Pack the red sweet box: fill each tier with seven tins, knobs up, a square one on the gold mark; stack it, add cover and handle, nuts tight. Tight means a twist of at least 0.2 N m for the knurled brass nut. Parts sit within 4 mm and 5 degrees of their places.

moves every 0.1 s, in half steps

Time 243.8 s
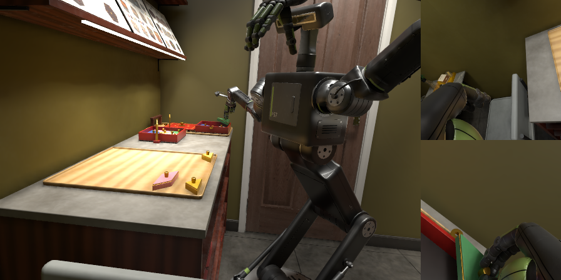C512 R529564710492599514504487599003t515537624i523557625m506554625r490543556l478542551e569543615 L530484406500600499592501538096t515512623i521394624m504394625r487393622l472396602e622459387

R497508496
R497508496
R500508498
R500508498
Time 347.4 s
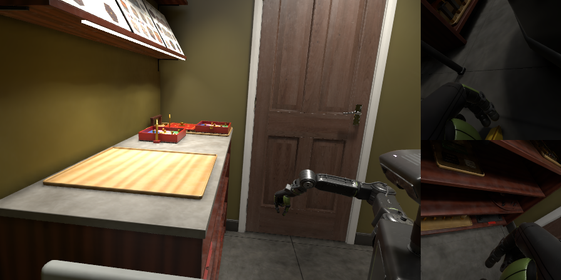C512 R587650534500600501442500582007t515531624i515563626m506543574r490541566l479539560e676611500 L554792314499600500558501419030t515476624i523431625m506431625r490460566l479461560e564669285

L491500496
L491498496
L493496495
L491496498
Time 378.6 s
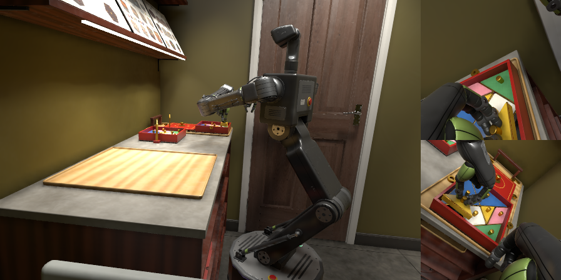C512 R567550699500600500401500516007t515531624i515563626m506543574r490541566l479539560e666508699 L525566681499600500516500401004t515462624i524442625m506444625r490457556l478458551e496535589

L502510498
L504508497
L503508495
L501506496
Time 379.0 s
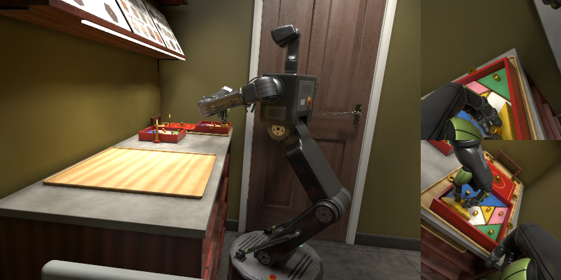C512 R567550699500600500401500516007t515531624i515563626m506543574r490541566l479539560e666508699 L526569681499600500516500401004t515462624i524442625m506444625r490457556l478458551e496537588

L500504498
hold
hold
L501498496
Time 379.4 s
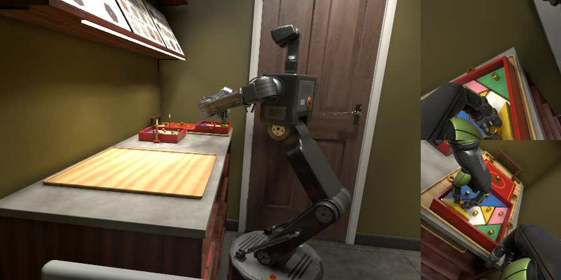C512 R567550699500600500401500516007t515531624i515563626m506543574r490541566l479539560e666508699 L526570681499600500516500401004t515462624i524442625m506444625r490457556l478458551e496537588

L503500495
L504504497500502500500
L504508497
L502510498
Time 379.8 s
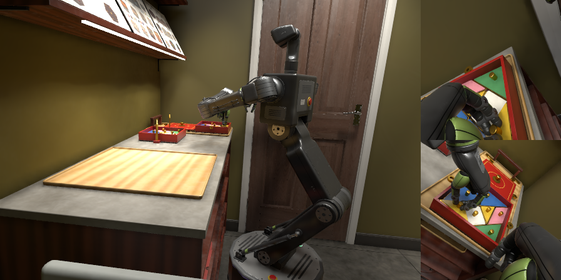C512 R567550699500600500401500516007t515531624i515563626m506543574r490541566l479539560e666508699 L526571681499600500515500401004t515462624i524442625m506444625r490457556l478458551e497538588

L499510496
L499508496
L500508498
L500508498
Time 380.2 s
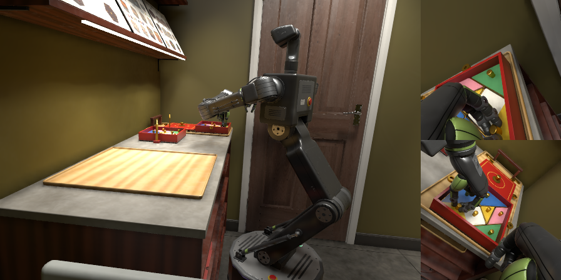C512 R567550699500600500401500516007t515531624i515563626m506543574r490541566l479539560e666508699 L526574681499600500515500401004t515462624i524442625m506444625r490457556l478458551e497539588

L502508498
hold
L499500496
L499500496
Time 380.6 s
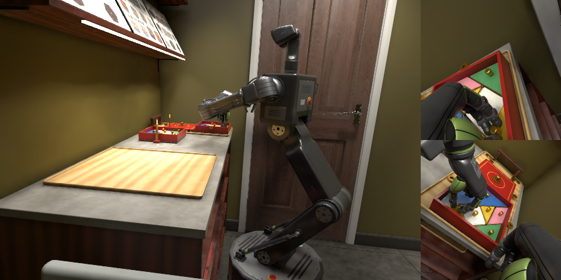C512 R567550699500600500401500516007t515531624i515563626m506543574r490541566l479539560e666508699 L526575681499600500515500401004t515462624i524442625m506444625r490457556l478458551e497540587

hold
L502500498
L502502498
hold
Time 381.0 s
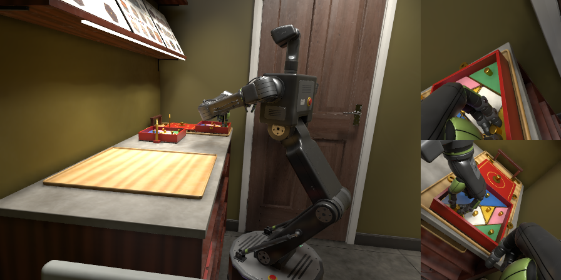C512 R567550699500600500401500516007t515531624i515563626m506543574r490541566l479539560e666508699 L526576681499600500515500401004t515462624i524442625m506444625r490457556l478458551e497541587

L500500498
L500500498
hold
L501500496
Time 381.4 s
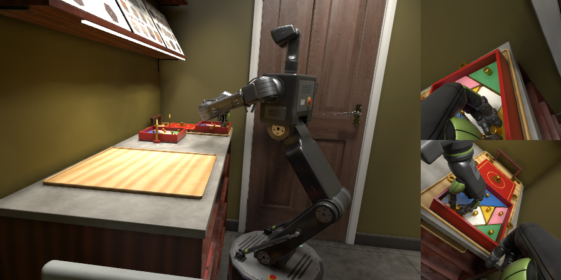C512 R567550699500600500401500516007t515531624i515563626m506543574r490541566l479539560e666508699 L526576681499600500515500401004t515462624i524442625m506444625r490457556l478458551e497541587

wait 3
L500498498t501495499i499504499m500501500
Lt500499500i500501500m500501500
Lt500502500i500498500m500498500
Lt500504500i500496500m500495500
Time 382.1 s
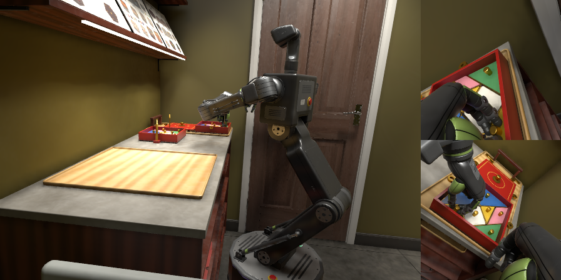C512 R567550699500600500401500516007t515531624i515563626m506543574r490541566l479539560e666508699 L526576681499600500515500401006t515464625i525441626m506444625r490457556l478458551e497541587

Lt500506500i500494500m500493500r500501502l500501501
Lt500506500i499494500m500492501r500503503l500502504
Lt500504500i499498500m500496501r500501503l501503504
Lr500501506l501501505
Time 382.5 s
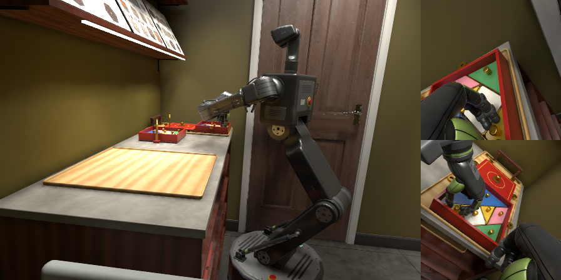C512 R567550699500600500401500516007t515531624i515563626m506543574r490541566l479539560e666508699 L526576681499600500515500401020t515470624i524435625m506436626r490459559l478461555e497541587

hold
Li500501500l500500503
Lr500500502
Lr500500502l500500502
hold
Rt500499500i500502500 Lr500500502l501500501
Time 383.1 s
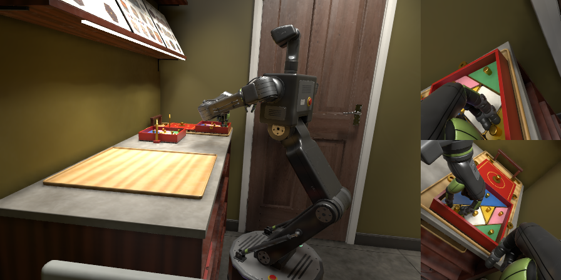C512 R567550699500600500401500516007t515531624i515563626m506543574r490541566l479539560e666508699 L526576681499600500515500401019t515470624i523436625m506436626r490459565l478461559e497541587

Rt500491502i500511502m499500507r500499504
Rt500476503i499526502m498512533r500499522l502496510
Rt501467501i502531500m497541548r497523549l499507535
Rt501466497i504529497m498555540r497551551l495538547
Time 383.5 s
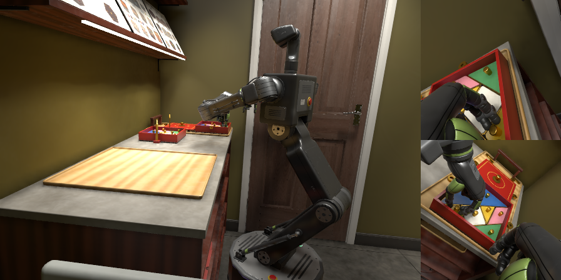C512 R567550699500600500401500516059t515505627i516591627m504565617r489548604l480538584e666508699 L526576681499600500515500401019t515470624i523436625m506436626r490459566l479461559e497541587

Ri506519496m499547518r497563532l490564532
Rt500488497m501528503r500546508l493557508
Rm501513500l498531494
Rr501508498l500510495
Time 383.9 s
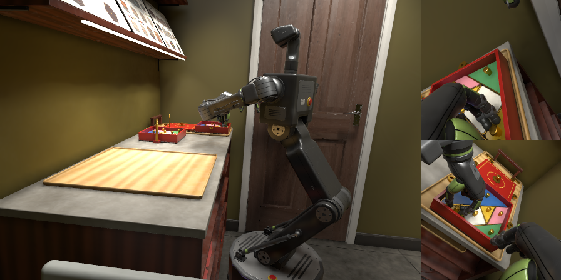C512 R567550699500600500401500516096t515488623i521602626m504605626r487604623l472601604e666508699 L526576681499600500515500401019t515470624i523436625m506436626r490459566l479461559e497541587

Rt500510501i500492500m500489500r500491499l501489504 L502496498
Rt500512502i500491500m500489500l500490504 L502492498
Rt500515501i500491500m500489500r500490499l501489504 L500486498
Rt500512500i500491499m500489500r500489500l500488501 L499480496
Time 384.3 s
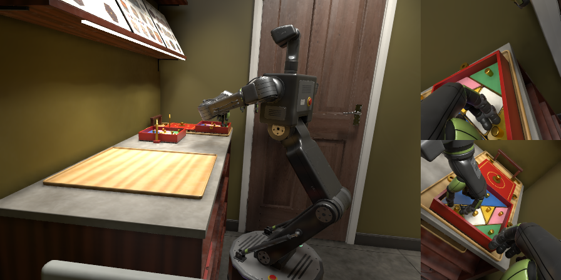C512 R567550699500600500401500516079t516499625i521593626m504595626r487595622l473588610e666508699 L526575681499600500515500401019t515470624i523436625m506436626r490459566l479461559e497540587

Rt499510500i500490500m500489500r500488500 L499476496
Rt499511500i500489500m500488500r500488500 L500474498
Rt500511500i500488500m500488500r500488500l499494499 L500474498
Rt500509500i500489500m500488500r500488500l500491499 L496472499500498500500
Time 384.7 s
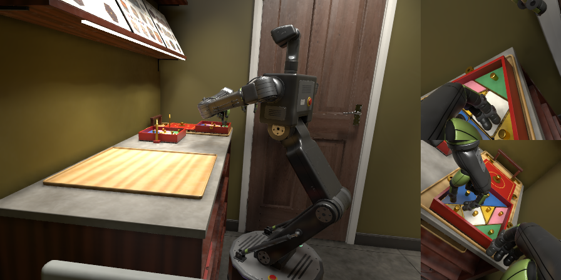C512 R567550699500600500401500516048t515515625i521578626m504578626r487578622l472576610e666508699 L526570681499600500515500401019t515470624i523436625m506436626r490459566l479461559e497538588

Rt500509500i500488500m500487500r500488500 L490468500502494500500
Rt500510500i500494500m500494500r500495500 L484466499502490500500
Rt500509500i500494500m500494500r500495500l500498500 L479470498500486500500e494478503
Rt500503499i500496499m500497499r500497500 L476474500500484498500
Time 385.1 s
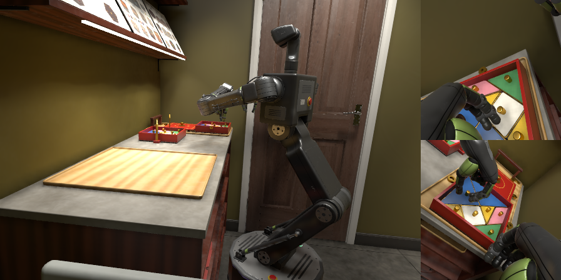C512 R567550699500600500401500516028t515525625i521568626m504568626r487569622l473569609e666508699 L522563682500600500523500403019t515470624i523436625m506436626r490459566l479461559e496534589

Rt500503500i500497500 L474480503502482498500
L472486503502478498500
R500498498t500502500 L468490504502474498500
R495498497 L465492507502470498500
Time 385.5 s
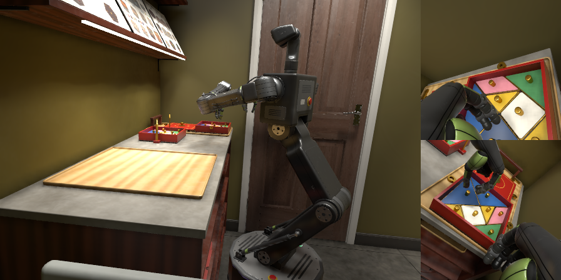C512 R567550699500600500401500516024t515527625i521566626m504566625r487567622l473569609e666508699 L516561683502600501537500407019t515470624i523436625m506436626r490459566l479461559e495533589

R489500496498500500500 L461494511502466498500
R483502497 L460494514502464498500
R477506496498500500500 L458496514502462498500
R473508495498500500500 L458494514502462500500
